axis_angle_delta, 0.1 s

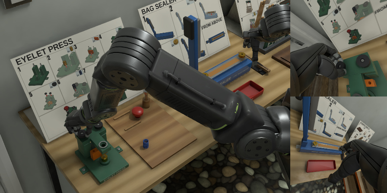R 466 89 279, 0 0 -100, 100 0 0, 81, tips 13 -10 103, 18 89 104, 3 89 105, -11 90 102, -24 88 86. L 311 619 110, 0 -1 -100, -52 -86 1, 19, tips 13 -22 104, 19 -53 105, 5 -55 105, -8 -36 47, -18 -35 43. Base. Camera -424 475 939, 73 -5 -68, -5 -100 1

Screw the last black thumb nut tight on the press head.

right position: 0.0 0.0 0.0; rotation: -0.14 -0.98 -0.17 0.1
left position: 0.0 0.1 0.0; rotation: 0.02 -0.01 -1.00 21.5; gripper: 0.4; thumb: 0.1 -2.2 -0.7; index: -0.1 0.9 -0.3; middle: 0.1 0.9 -0.4; ring: 0.0 0.1 0.0; little: 0.0 0.0 0.0
base: 0.0 0.0 0.0
